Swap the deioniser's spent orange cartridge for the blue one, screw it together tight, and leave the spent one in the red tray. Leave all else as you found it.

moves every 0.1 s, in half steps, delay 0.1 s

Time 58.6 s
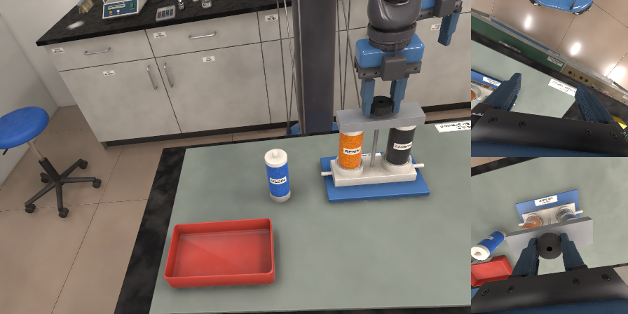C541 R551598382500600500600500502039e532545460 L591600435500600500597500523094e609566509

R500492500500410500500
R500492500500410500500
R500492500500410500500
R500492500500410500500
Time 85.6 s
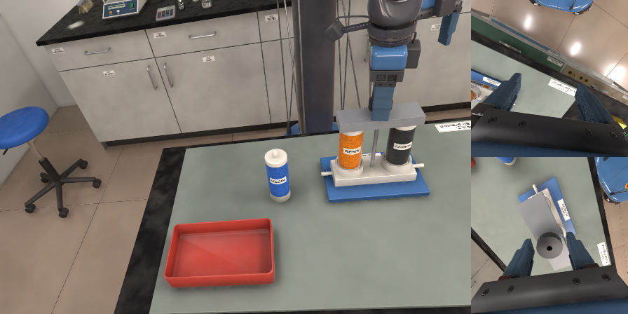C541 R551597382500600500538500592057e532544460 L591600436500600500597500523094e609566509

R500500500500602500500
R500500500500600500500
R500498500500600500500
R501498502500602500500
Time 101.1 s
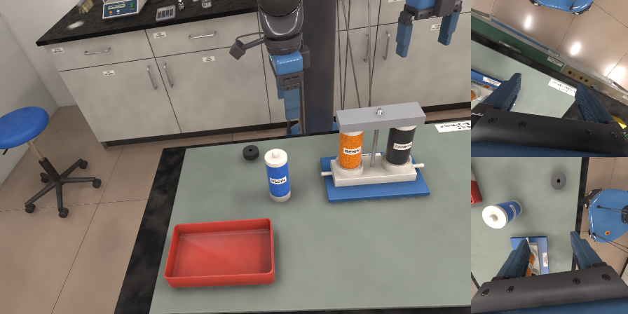C541 R513603403500600500490500600070e514565480 L591600436500600500597500523094e609566509

R553468477500508500500
R555470477500506500500
R556474474500506500500
R556480472500508500500
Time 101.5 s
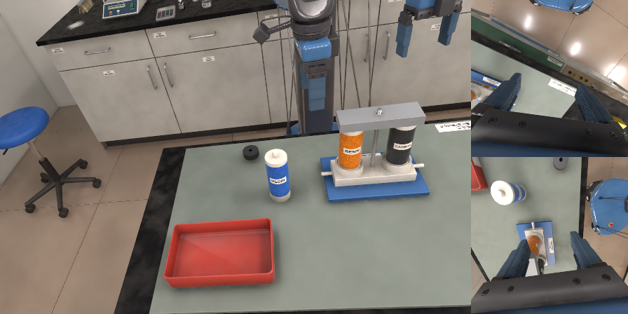C541 R525596398500600500496500600070e519560474 L591600436500600500597500523094e609566509

R557488471499506498500
R558494469499506498500
R558500467500506500500
R558504467500504500500
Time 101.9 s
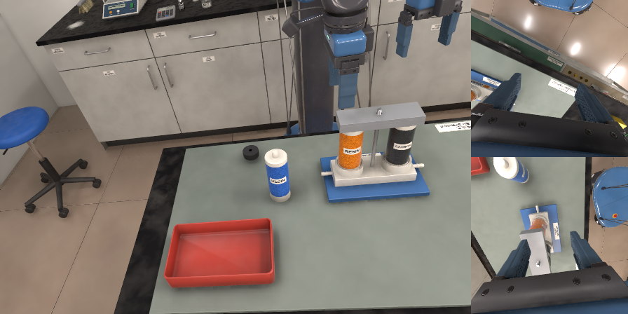C541 R537593391500600500501500600070e525554467 L591600436500600500597500523094e609566509

R554512469500504500500
R548522471
R531532480497502499500
R514536492
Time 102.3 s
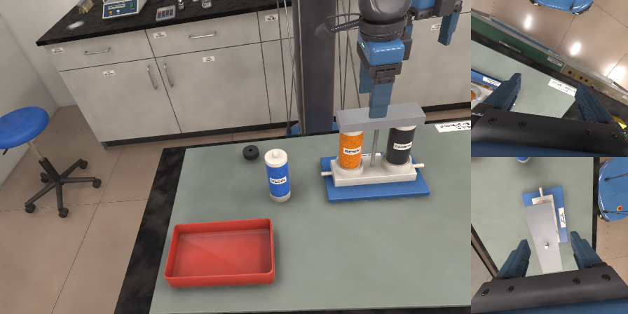C541 R549596384499600501504499600070e532546461 L591600436500600500597500523094e609566509

R504532498
R500522500
R500512500
R500504500
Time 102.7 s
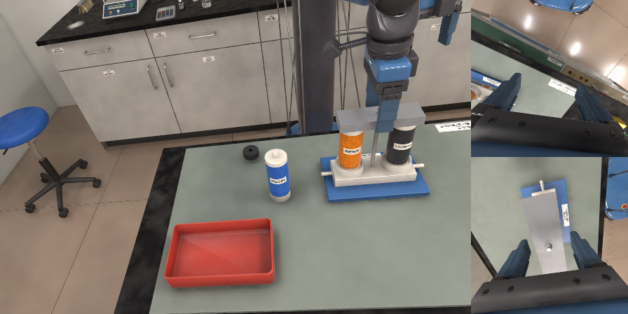C541 R551603383500600500505500600070e532545460 L591600436500600500597500523094e609566509

hold
hold
R500500500500500500460
R500500500500498500460
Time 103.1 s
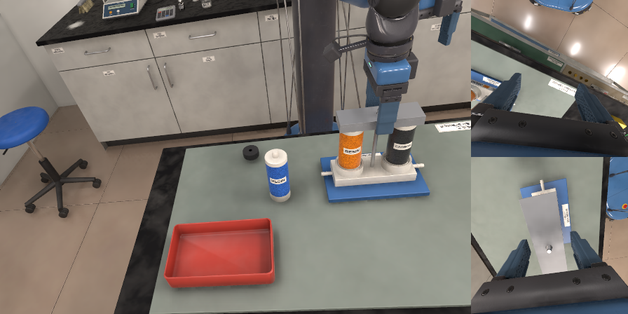C541 R551604383500600500505500600070e532545460 L591600436500600500597500523094e609566509

R500498500500498500460
hold
R501498502500500500460
R501500502500500500490
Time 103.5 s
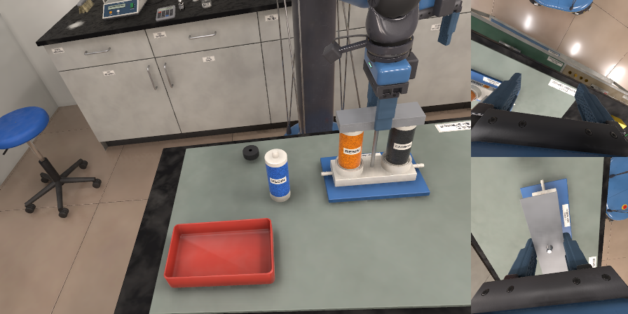C541 R551604382500600500504500600046e532545460 L591600436500600500597500523094e609566509

R500500500500500500490
R500500500500500500490
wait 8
R500498500
R500494500
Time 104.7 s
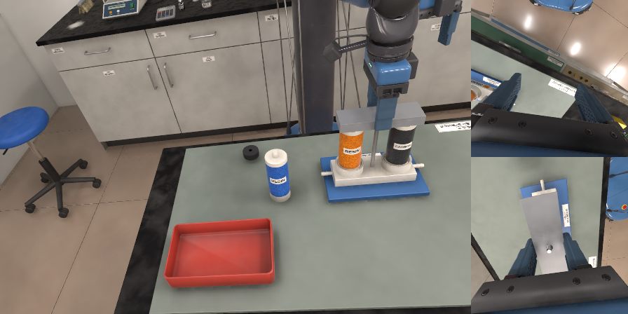C541 R551604383500600500504500600046e532545460 L591600436500600500597500523094e609566509

R500488500
R500484500
R501480502
R501476502
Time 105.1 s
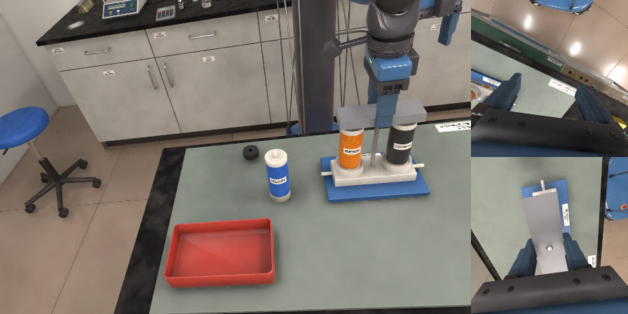C541 R551601382500600500504500600046e532545460 L591600436500600500597500523094e609566509

R501474502
R500476500
R500478500
R500482500
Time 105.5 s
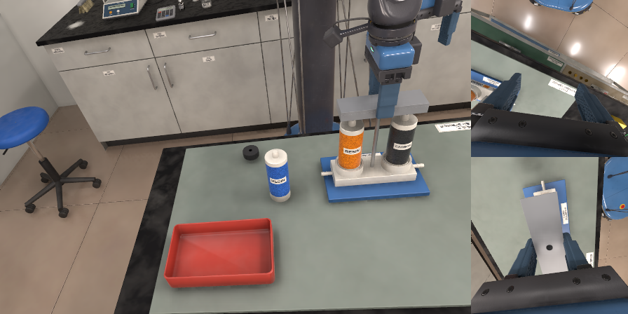C541 R551596383500600500504500600046e532545460 L591600436500600500597500523094e609566509

R498486501
R498490501
hold
hold
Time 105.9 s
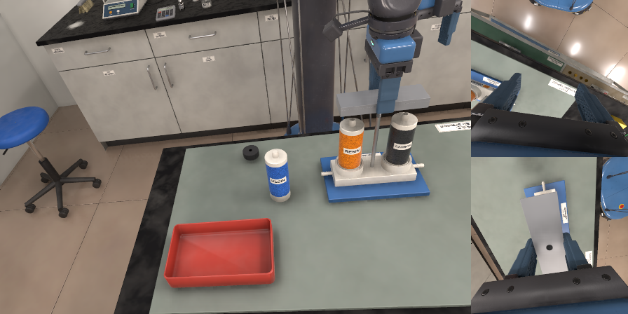C541 R551594382500600500504500600046e532544460 L591600436500600500597500523094e609566509

hold
R498498510
R493496518
R488496529
R485496537
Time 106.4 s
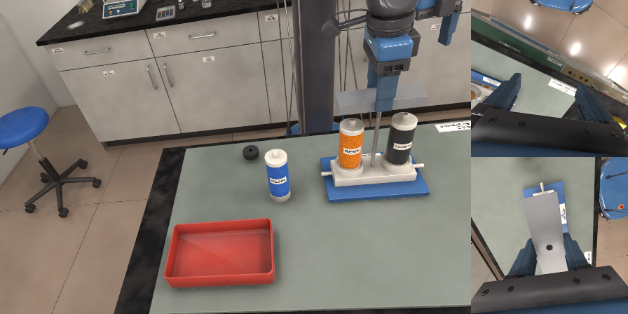C541 R550594384500600500504500600046e532547462 L591600436500600500597500523094e609566509

R477498544
R471500549
R466508547
R461518542
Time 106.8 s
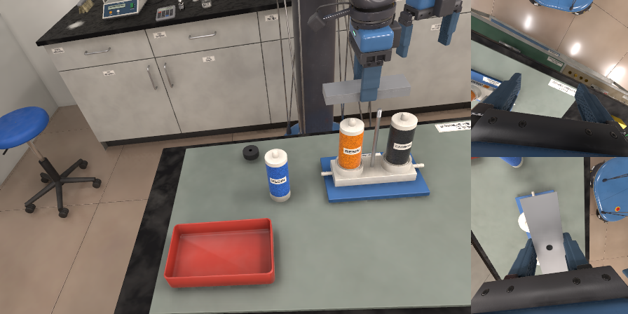C541 R546593393500600500504500600046e529555469 L591600436500600500597500523094e609566509

R459526537
R460530534
R462534529
R463538526
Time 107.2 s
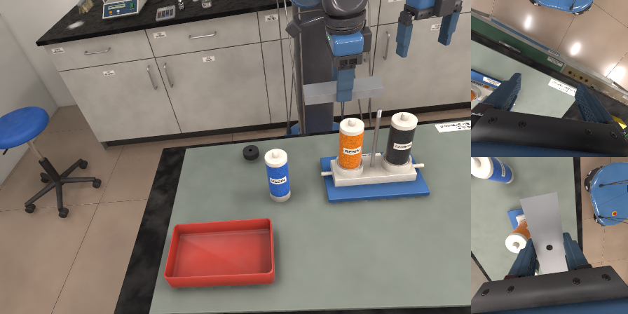C541 R537599402500600500504500600046e524563478 L591600436500600500597500523094e609566509

R465542526
R471544523
R474548520
R477550518
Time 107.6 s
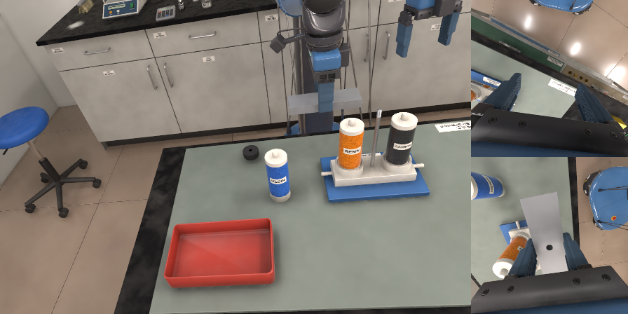C541 R529608407500600500504500600046e521568485 L591600436500600500597500523094e609566509

R479552517
R483552516
R485556515
R486556513
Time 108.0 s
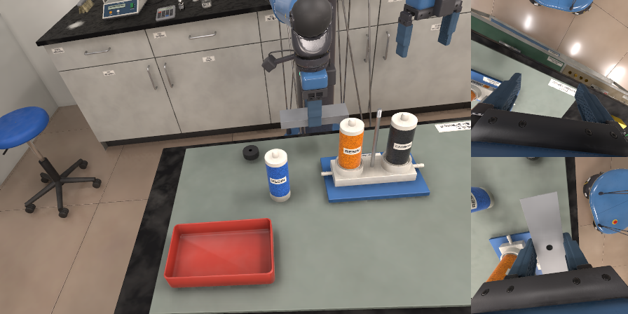C541 R525620411500600500504500600046e519571490 L591600436500600500597500523094e609566509

R489556511
R494554507
R497548503
R497540503
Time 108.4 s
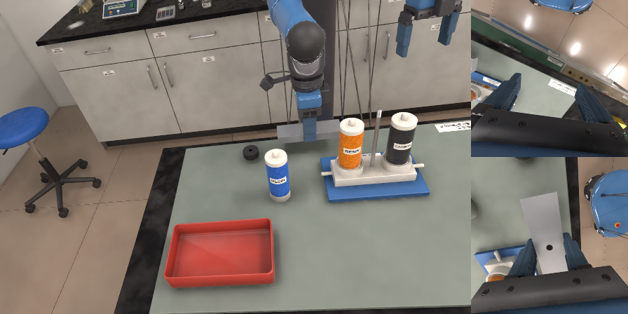C541 R522633413500600500504500600046e518572493 L591600436500600500597500523094e609566509

R498530501
R500520500
R500512500
R500510500
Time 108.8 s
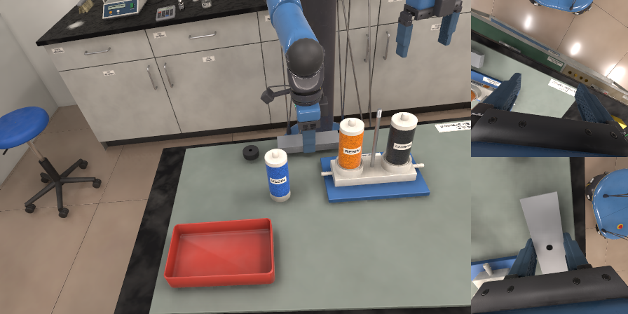C541 R522641413500600500504500600046e518572493 L591600436500600500597500523094e609566509

R500508500
R500504500
hold
R500502500
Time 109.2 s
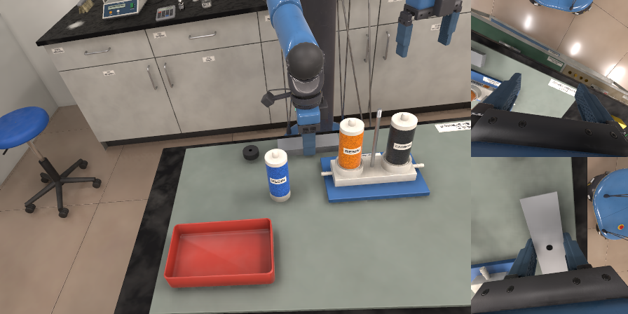C541 R522643413500600500504500600046e518571492 L591600436500600500597500523094e609566509

hold
hold
R500502500500500500514
R500502500500500500512
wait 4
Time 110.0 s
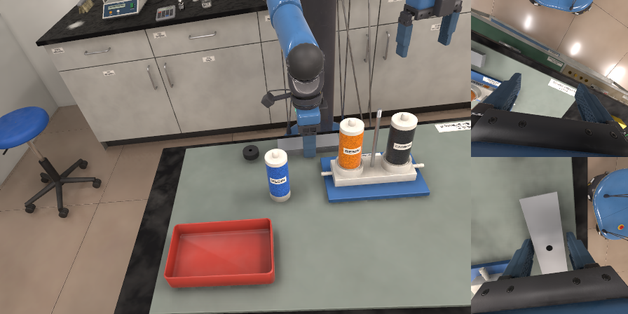C541 R522643413500600500504500600058e518571492 L591600436500600500597500523094e609566509

hold
hold
R501490502
R500480500
R500470500
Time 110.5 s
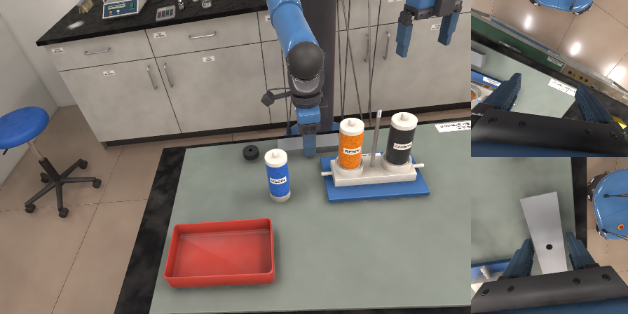C541 R522642413500600500504500600058e518572492 L591600436500600500597500523094e609566509

R503462501500502500500
R505454502496508500500
R509448501493514499500
R510458498488520497500
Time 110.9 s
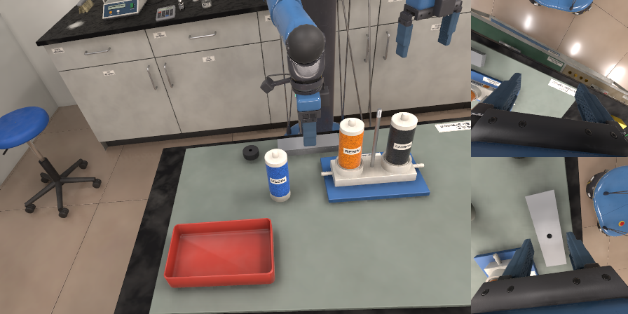C541 R523633413500600498508502600058e518572494 L591600436500600500597500523094e609566509

R511470495483526496500
R511480495482530494500
R510484493482530494500
R510486493484528494500
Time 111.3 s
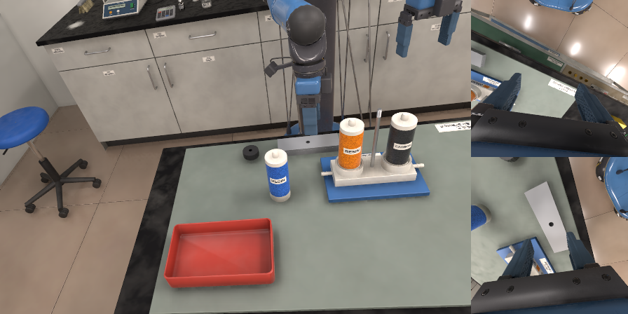C541 R525626412502599485528514595058e518575500 L591600436500600500597500523094e609566509

R512486493484528492500
R511488495483528490500
R511490495483528490500
R510490493482528488500
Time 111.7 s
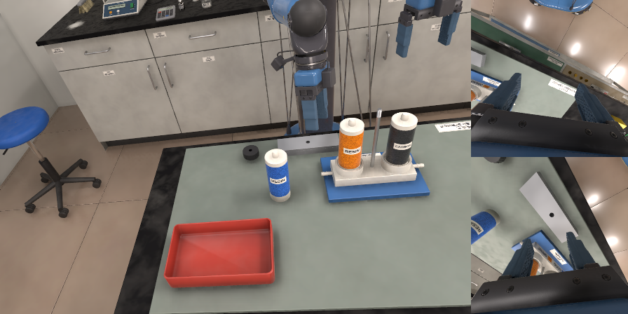C541 R528623411504596472549523584058e518576506 L591600436500600500597500523094e609566509

R510490493482526488500
R510490493482526488500
R508490494483526485500
R510488493483526485500
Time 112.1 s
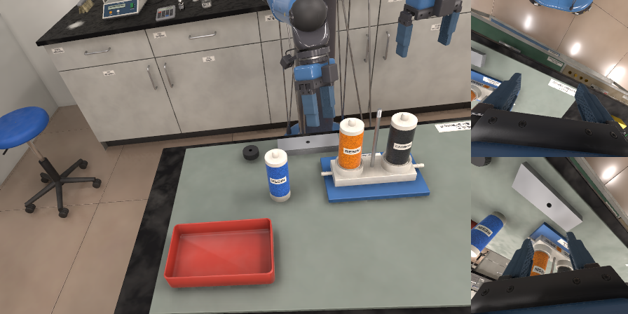C541 R530621409505591458568528568058e518578512 L591600436500600500597500523094e609566509

R510488493483526485500
R509488490482524484500
R510488487483524481500
R511486485483524481500
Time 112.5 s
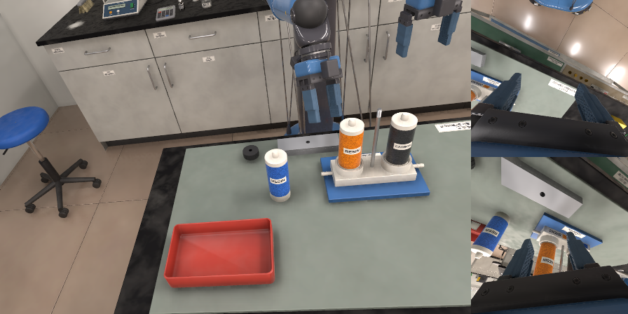C541 R532619407506584446583526550058e517579517 L591600436500600500597500523094e609566509

R512488482483522481500
R512488477483522481500
R512488473483522479500
R512488473482520477500
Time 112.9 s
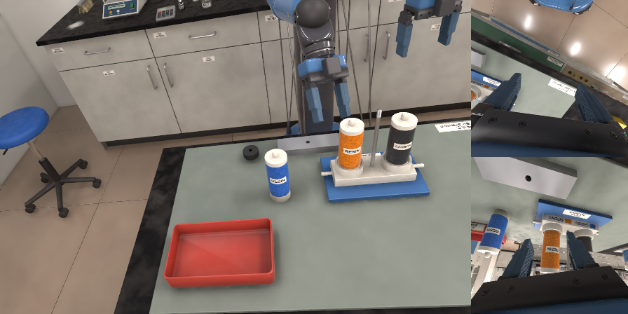C541 R535616403508575434594517531058e517579520 L591600436500600500597500523094e609566509

R512488471483520479500
R511490474486516482500
R510490476489512483500
R507494482490510487500
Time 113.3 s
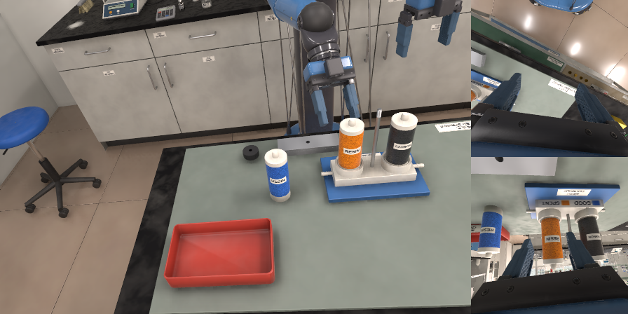C541 R537614397509565425599505516058e518579519 L591600436500600500597500523094e609566509

R506496489492508490500
R502498495
hold
hold
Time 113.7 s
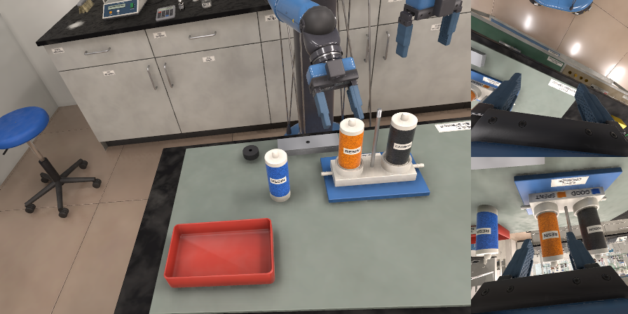C541 R538613394509561422599500511058e518579519 L591600436500600500597500523094e609566509

hold
R501500497502498499500
R501500491
R500500485
R503500481
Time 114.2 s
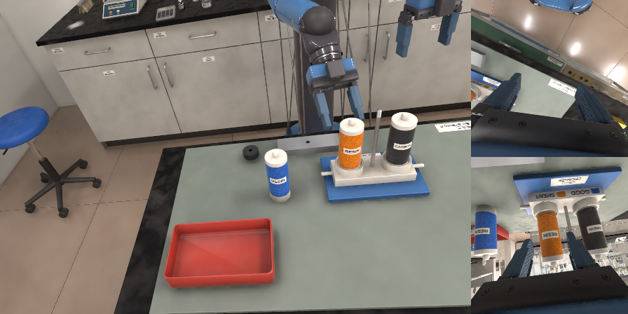C541 R538613393510562422599500512058e518579517 L591600436500600500597500523094e609566509

R503498477
R504500472
R503500471
R503498471
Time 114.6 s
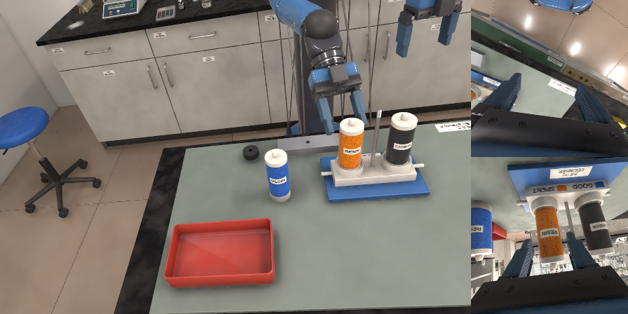C541 R539613388510562422599500512058e519578512 L591600436500600500597500523094e609566509

R504498472
R504500479
R503498486
R501500491
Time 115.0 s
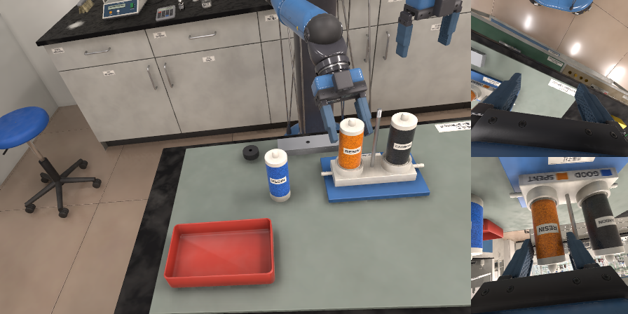C541 R539613382510562422599500512058e520577506 L591600436500600500597500523094e609566509

hold
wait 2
R500498500500500500460
R500498500500500500460
R500500500500500500460
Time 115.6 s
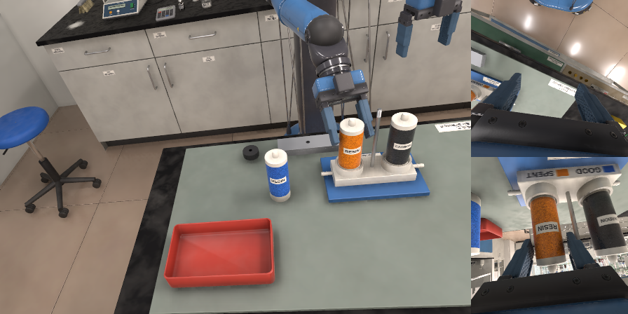C541 R540613381510562422599500512058e520576505 L591600436500600500597500523094e609566509

hold
R500500500500500500460
R500500500500500500490
R500500500500500500490
R500500500500500500490
hold
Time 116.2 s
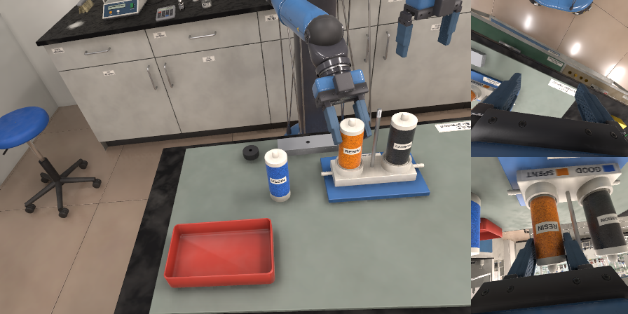C541 R539613381510562422599500512047e520576505 L591600436500600500597500523094e609566509

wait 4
R501496502
R501492502
R502486499
R500482500
R500478500
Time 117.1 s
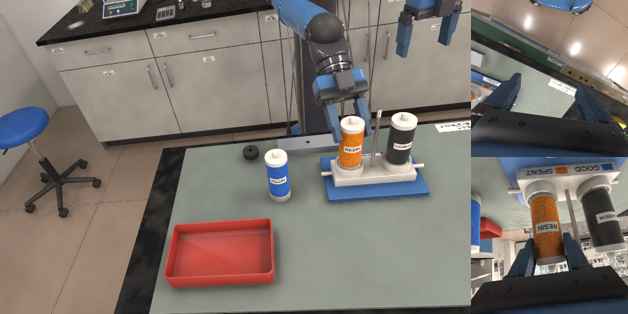C541 R540612381510562422599500512047e520576505 L591600436500600500597500523094e609566509

R500476500
R500474500
R500474500
R500478500
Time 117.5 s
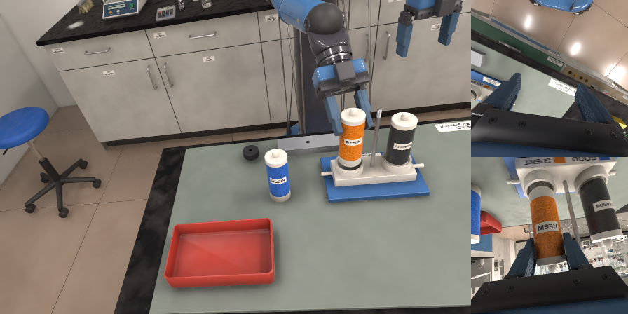C541 R540607381510562422599500512047e520576505 L591600436500600500597500523094e609566509

R500482500
R501488502
R501490502
hold
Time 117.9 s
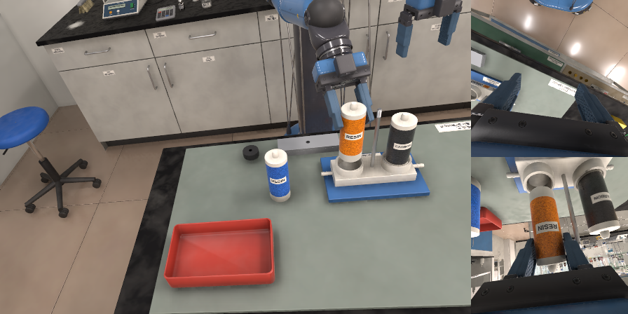C541 R540603381510562422599500512047e520576505 L591600436500600500597500523094e609566509

hold
hold
R497490499
R493480499
R488468497
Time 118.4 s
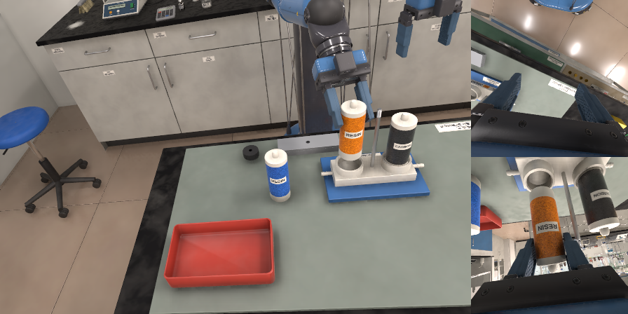C541 R539602380510562422599500512047e520576504 L591600436500600500597500523094e609566509

R484462494
R476454489500502500500
R466452482500504500500
R458460477498504501500
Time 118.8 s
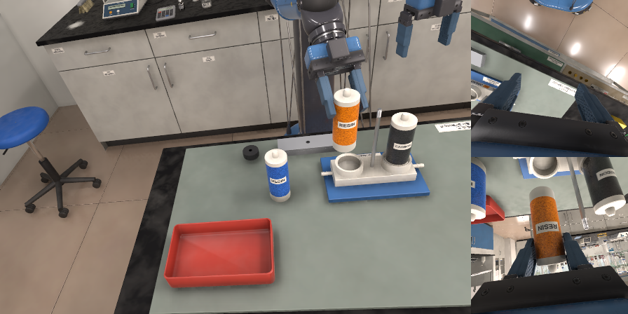C541 R535593378509562422599500512047e519575502 L591600436500600500597500523094e609566509

R451472471498504501500
R449480467500504500500
R448484465500504500500
R450486463500504500500
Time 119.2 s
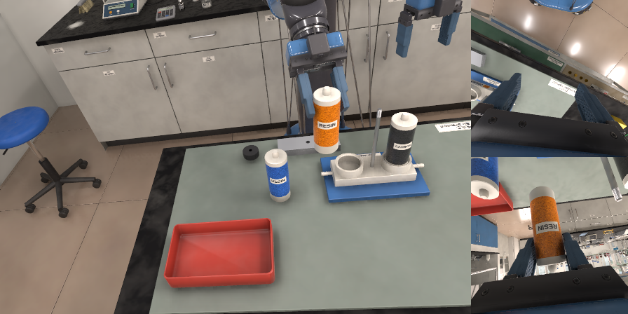C541 R524588371507562422600500509047e517573495 L591600436500600500597500523094e609566509

R451488460500504500500
R451490462500504500500
R451492462500504500500
R450494465498504501500
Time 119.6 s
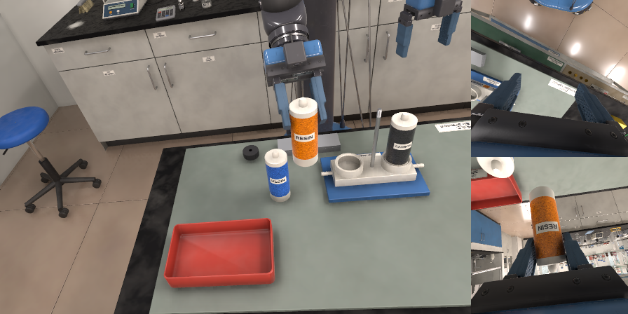C541 R513586362505562422600500506047e514569487 L591600436500600500597500523094e609566509

R448494465498504501500
R447496466501504502500
R447498468500504500500
R447500468500504500500
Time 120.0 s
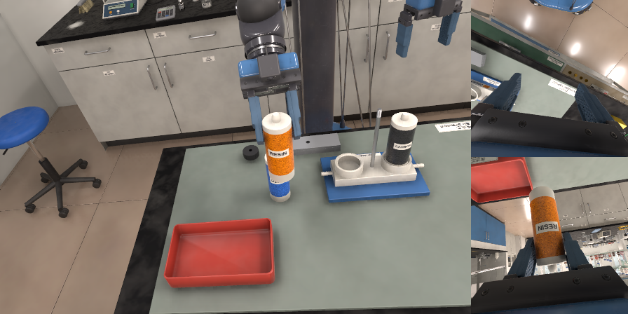C541 R501585354502562422600500503047e510564479 L591600436500600500597500523094e609566509

R446502469500504500500
R446504471500504500500
R444506471500504500500
R444508471500504500500
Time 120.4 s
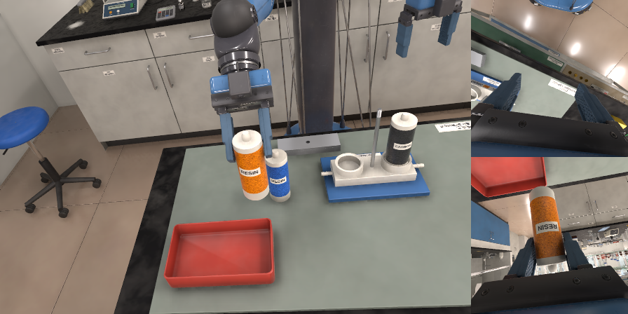C541 R489587347500562422600500500047e505558472 L591600436500600500597500523094e609566509

R445510473
R453508476498504501500
R460506482
R471506488
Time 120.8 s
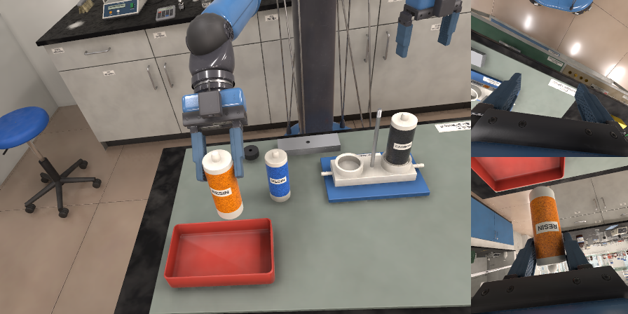C541 R478589341498562421600500497047e499551465 L591600436500600500597500523094e609566509

R480502493500502500500
R490500498
hold
hold
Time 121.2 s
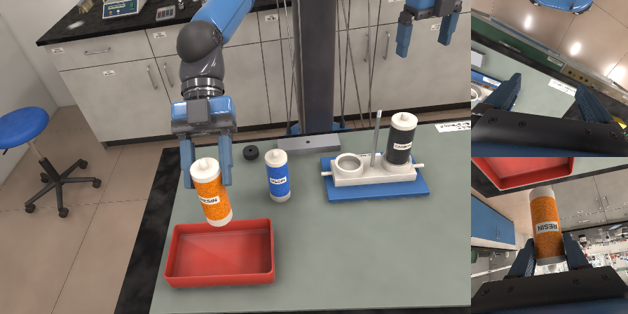C541 R474590339497562421600500496047e497547462 L591600436500600500597500523094e609566509

hold
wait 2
R501506502e500506500 L501508502e500508500
R501520502e500520500 L501522502e500522500
R500534500e499534498 L501534502e500534500
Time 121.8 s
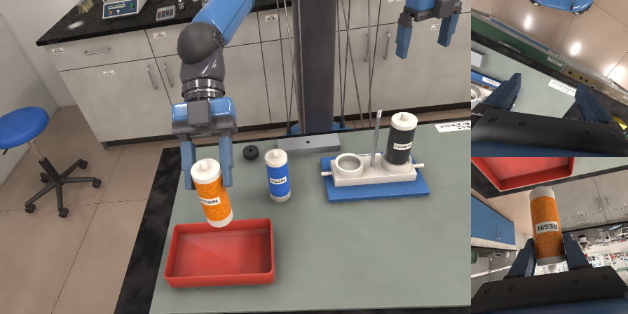C541 R474592339497562421600500496047e497547462 L591602436500600500597500523094e609567509

R500544500e499538498 L500546500e501542502
R500546500e499538498 L500548500e501542502
R500540500e500538500 L500542500e500540500
R501534502e500540500 L500536500e500540500
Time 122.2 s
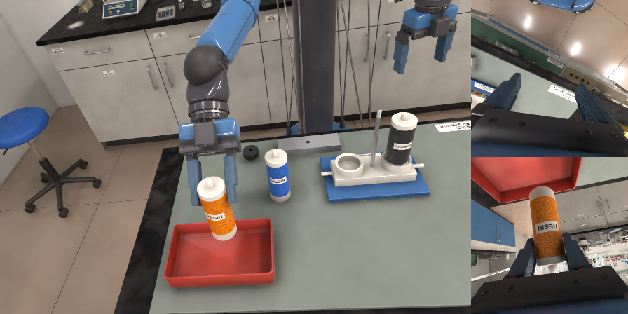C541 R474602339497562421600500496047e497555462 L591612436500600500597500523094e609575510

R501536502e500540500 L501538502e500540500
R501536502e500540500 L501536502e500540500
R501534502e500540500 L501536502e500540500
R501536502e500540500 L500536500e500538500
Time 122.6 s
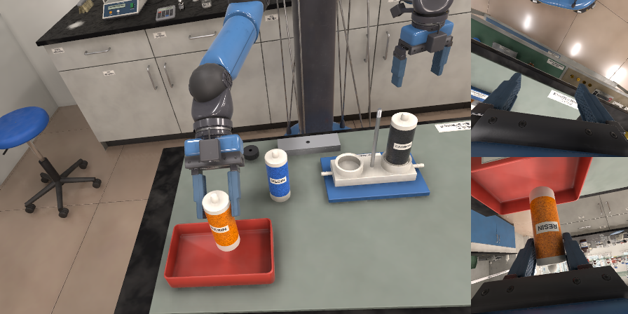C541 R474610339497562421600500496047e497564462 L591620436500600500597500523094e609584510

R500536500e500538500 L500536500e500538500
R500526500e500540500 L500528500e499538498
R501512502e501530502 L499516503e499528498
hold
